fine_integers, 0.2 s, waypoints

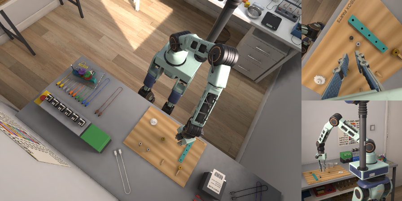R 431 312 76, 0 -1 -100, 58 81 -1, 23. Base. Camera 781 187 1173, -39 -14 -91, -56 82 11
43078,31208,7624,-9560,-29916,99,2321,0,0,0

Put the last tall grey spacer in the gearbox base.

43066,34009,6624,-9423,-29992,-48,2322,-6,4,-4
